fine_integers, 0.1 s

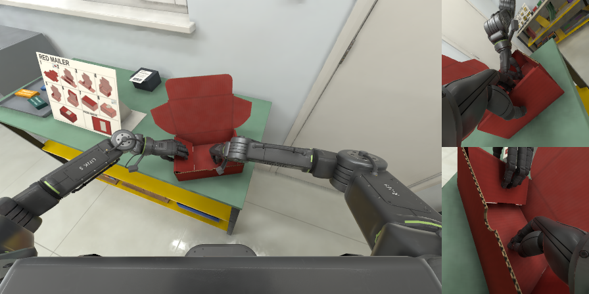R 470 16 774, 0 0 -100, 74 67 0, 0, tips 12 41 102, 18 38 104, 6 41 104, -11 42 102, -23 44 92. L 459 162 815, 15 -29 -94, -10 95 -31, 36, tips 13 -18 104, 18 -67 105, 4 -66 105, -11 -63 102, -23 -62 92. Base. Head 0 54. Camera 123 1 1362, 58 0 -81, 0 -100 0
47046,1644,77354,12704,28715,-8,0,1198,4142,10197,1770,3813,10402,599,4097,10387,-1095,4198,10224,-2343,4433,9179,45931,16223,81466,-1896,29711,-4625,3570,1293,-1820,10424,1777,-6700,10537,362,-6599,10519,-1072,-6295,10208,-2301,-6218,9190,0,0,0,-14,9488

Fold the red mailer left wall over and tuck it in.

47119,1484,76648,12733,28735,-80,0,1697,6825,8405,1579,2215,9540,443,3239,9932,-1095,4266,10222,-2347,4453,9178,46056,16443,81019,-2019,29869,-3895,1793,1367,-2328,10354,1707,-6200,10441,362,-6232,10504,-1068,-6277,10199,-2304,-6169,9190,0,0,1,-29,9482
